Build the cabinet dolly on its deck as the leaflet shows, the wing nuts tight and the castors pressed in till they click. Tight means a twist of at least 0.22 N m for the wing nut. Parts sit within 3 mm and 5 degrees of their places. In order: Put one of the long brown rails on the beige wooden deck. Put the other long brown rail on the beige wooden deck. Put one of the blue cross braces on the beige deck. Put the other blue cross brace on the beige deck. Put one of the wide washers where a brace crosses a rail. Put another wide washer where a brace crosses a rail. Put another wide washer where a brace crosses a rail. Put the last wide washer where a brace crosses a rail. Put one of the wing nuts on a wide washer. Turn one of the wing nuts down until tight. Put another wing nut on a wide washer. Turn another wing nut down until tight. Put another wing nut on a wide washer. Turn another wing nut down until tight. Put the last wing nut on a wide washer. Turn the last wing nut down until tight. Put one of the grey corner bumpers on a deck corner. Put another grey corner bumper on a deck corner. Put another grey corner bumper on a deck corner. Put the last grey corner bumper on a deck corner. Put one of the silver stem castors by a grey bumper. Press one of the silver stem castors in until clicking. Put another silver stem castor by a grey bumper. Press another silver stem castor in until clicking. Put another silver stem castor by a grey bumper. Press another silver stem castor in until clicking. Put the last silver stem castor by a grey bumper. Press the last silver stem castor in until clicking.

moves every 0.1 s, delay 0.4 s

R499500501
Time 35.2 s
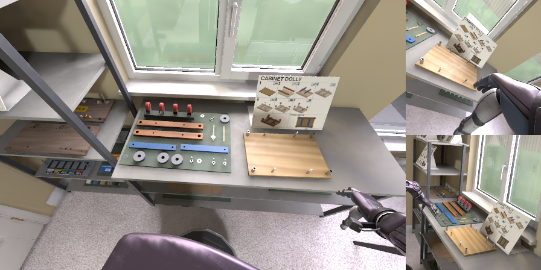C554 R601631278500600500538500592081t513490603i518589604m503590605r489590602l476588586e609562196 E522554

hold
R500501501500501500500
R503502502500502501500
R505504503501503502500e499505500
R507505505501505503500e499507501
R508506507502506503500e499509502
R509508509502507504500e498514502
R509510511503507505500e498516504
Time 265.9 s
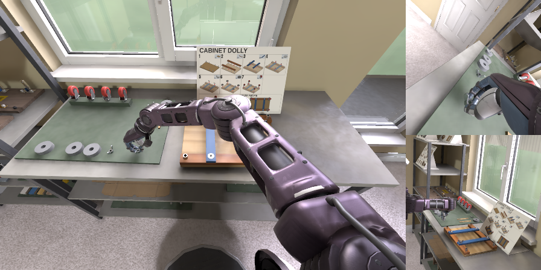C549 R436628346500600501400500508007t513528604i520550605m504546605r492534549l482533545e520561322 E485549

R561487489499524500500
R562489491500525500500
R562490491500525500500e559502486
R562492491500524499500e555501482
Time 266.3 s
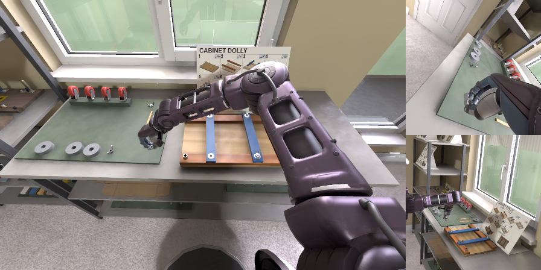C549 R457621343500600502407500536007t513529604i520550605m505546605r492534548l482534543e540545324 E485549

R560493491500523499500e550501479
R554494492500522499500
R546495493500519499500
R534497495499514499500
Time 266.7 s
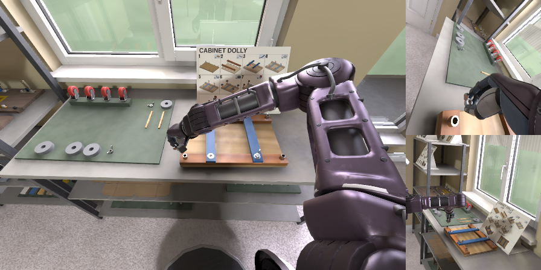C549 R482617339500600501425499566007t512529605i520550606m505546606r491535547l482535543e564546318 E485549

R523497497499509499500
R512499499500505499500
hold
R500500499500500499500
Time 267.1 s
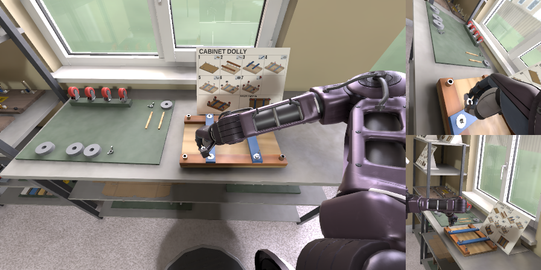C549 R503615336500600501446499584007t512529605i520550606m505546606r491535547l482535543e580548310 E485549

hold
hold
hold
hold
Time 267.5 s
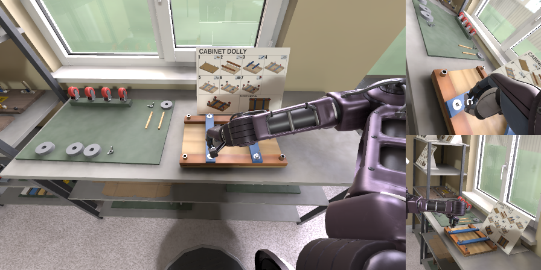C549 R508615336500600501452499588007t512529605i520550606m505546606r491535547l482535543e583548308 E485549

R496506500
R493512499499500500500
R494514499
R497511499500499501500i498489495r500501500
R499506499
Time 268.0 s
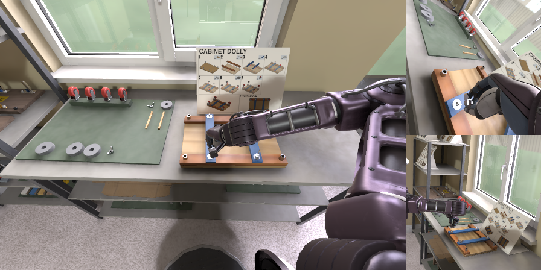C549 R507616336501600501451500587007t512529605i520550606m505546606r491535547l482535543e582548309 E485549

R500502499500500500500
Rt501515494i498492497m500494497
Rt501512496i499493498m500495498
R499500500
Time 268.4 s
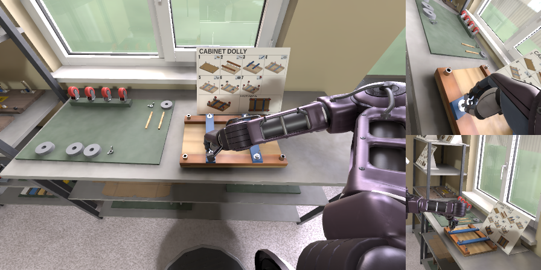C549 R506620335500600500451500587007t512528605i520550605m505546606r491536547l482535543e581551310 E485549

R499502499
R499504499m500494497
R499505499
R499506499
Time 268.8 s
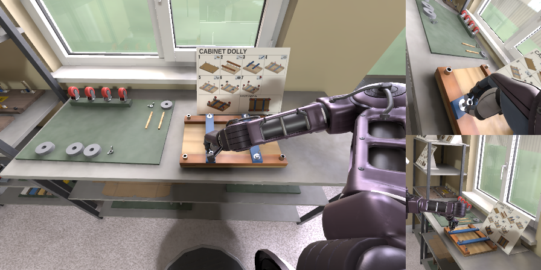C549 R506620336500600500451500587007t512528605i520550605m505547606r491536547l482535543e581551310 E485549

R499506499
R499505500
R499499499t502514495i498492497
Rt502516494m500494497
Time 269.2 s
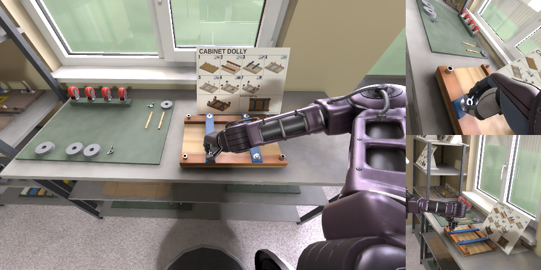C549 R506623335500600500451500587007t512528605i520550605m505547606r491536547l482535543e580553310 E485549

Ri498491497m500493497
Rt502515495
hold
hold
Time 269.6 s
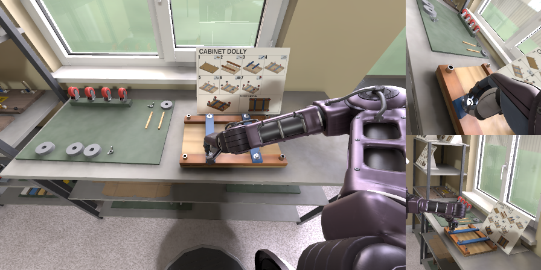C549 R506623336500600500451500587007t512528604i520550605m505547606r491536547l482535543e580553310 E485549

Rt501514496i498492497
Rt501506499i499496499m500497499
Rt500499500i500501500m500501500
Rt500498500i500503500m500503500
R499500499t500496500i500505500m500505500
Rt500495499i500506500m500509499r500499502l500499501
Rt500496500i500503500m500509499r500497503l500498505
Rt500499500m500505499r500498505l500499504
Rt501499500i499501500r500499503
R500494501r500500502l500500501
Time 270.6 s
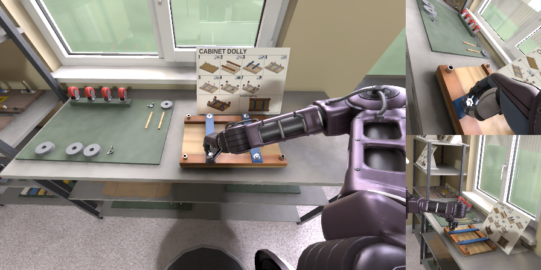C549 R506623336500600500451500587015t512525605i520553605m505551606r491536547l482535543e580553310 E485549

R499485502r500500502l500500501
R498482506
R498486510r500500502l501500501
R499491509500500501500r500500502l501500501
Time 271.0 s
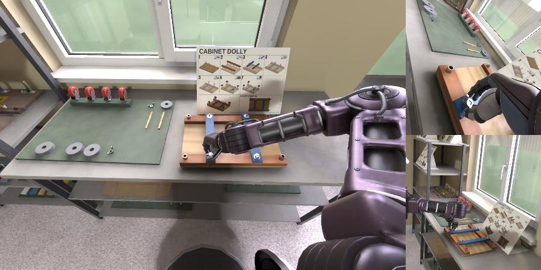C549 R506623336500600500451500587022t512522605i520556605m505557605r492534552l482534547e580553310 E485549

R499496504l500500501
Rl500500501
Rr500500501l500500501
hold
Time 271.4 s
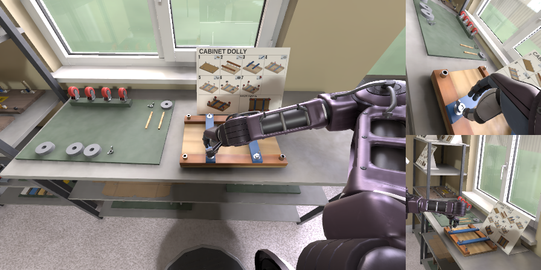C549 R506617339500600500451500587023t513522604i520557605m505557605r492533554l482533548e581549310 E485549

Rt506503500i501506501m500501501
Rt527516496i502526499m500514503r500500509l500499502
Rt541532485i503548489m500534502r498512534l499501517
Rt537546471i502554477m499558489r495551544l492524536
Rt513550463i501539477m498554481r494581523l485561527
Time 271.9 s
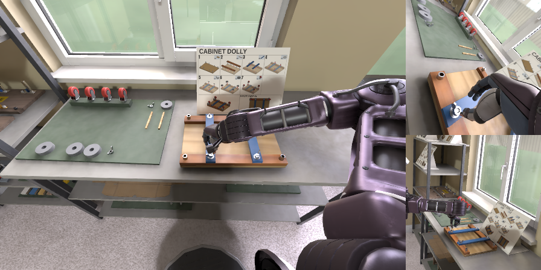C549 R505617339499600500451500587023t514522604i520558606m505557605r492533555l482533549e581549310 E485549

Rt494539469i500518485r495577494l486566508
Rt493519483i500507493m499513490l488546489
Rt494506496i498497503m499501499l497516489
Rt497492506i493476519m499477513r501492506l499500499
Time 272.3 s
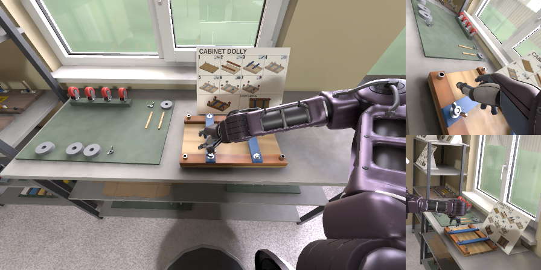C549 R505617339499600500451500587035t559565580i523614588m505611600r487576602l477554585e581549310 E485549

Rt492480511i491448526m500434509r503451517l503476511
Rt483468509i494430517m501420482r506420495l511444503
Rt473462499i498445506m502438460r506428468l514438478
Rt478471495i501471498r507461459l510458465
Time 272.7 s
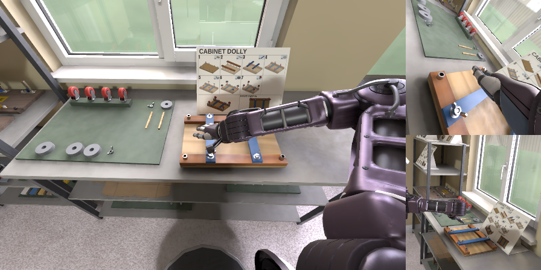C549 R505617339499600500451500587021t550583565i520614588m503619594r485618585l466599576e581549310 E485549

Rt485482496i500494499r503491472l505486473
Rt494493498i500497499m500499494r500498492l503499488
R499500499t497498498r500500495l501500496
R499505499t498498498i500496499l501500497
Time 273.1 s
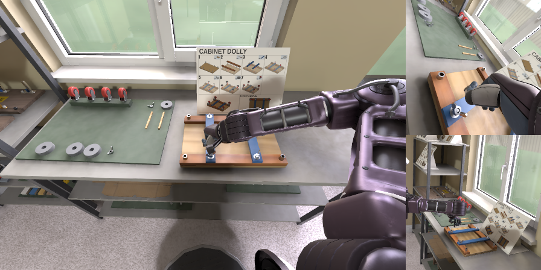C549 R505617339499600500451500587000t526546571i514545606m505538568r492535568l478533563e581549310 E485549

R500512500
R500514500
R500511499
R503505498
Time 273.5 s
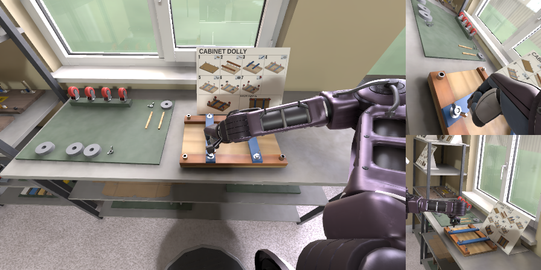C549 R505617339499600500451500587000t519538569i514542605m505537562r492534557l481532551e581550310 E485549

R509501497
R512500493
R511500489
R506500486e508500494
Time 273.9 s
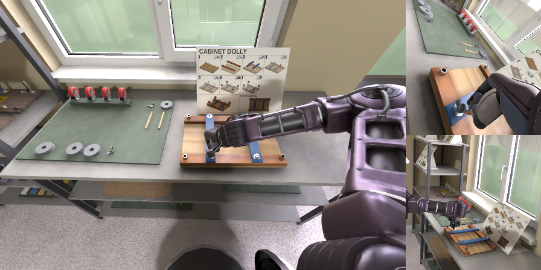C549 R506622339499600500451500587000t518537568i514540605m505537562r492534556l481533550e581553310 E485549

R501500485e504500498
R496500487i501496499e498501501
R491500489e494501505
R486500492i501495498
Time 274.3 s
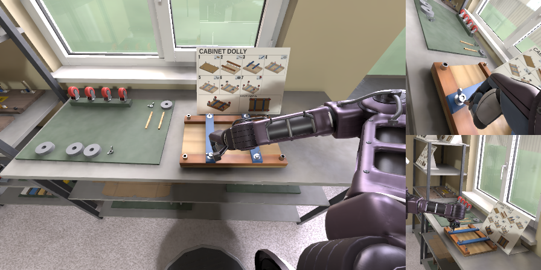C549 R510622336499600500451500587000t518537568i514543606m505537562r492534556l481533550e585553307 E485549

R484501495i501494498
R483501500
R483501504
R486500509
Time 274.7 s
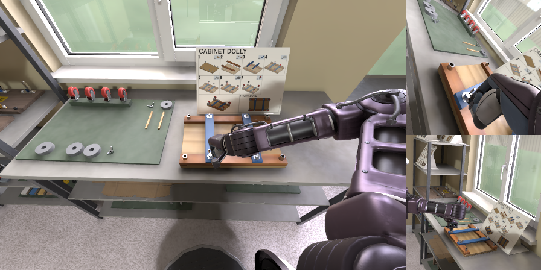C549 R508622332499600500451500587000t518537568i514542605m505537562r492534556l481533550e583553308 E485549

R491500513
R497499514i499503501
R503499513i499504502
R508499510i499505502
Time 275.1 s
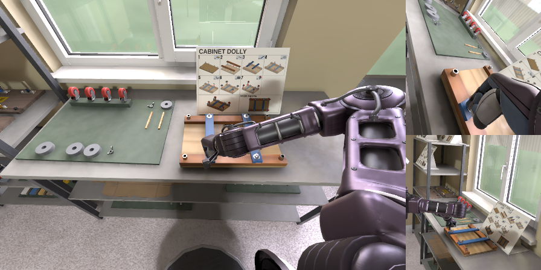C549 R502622334499600500451500587000t518537568i515535603m505537562r492534556l481533550e577554312 E485549

R512499506i499506502
R514499502i499504501
R515500499i499504501
R514500494
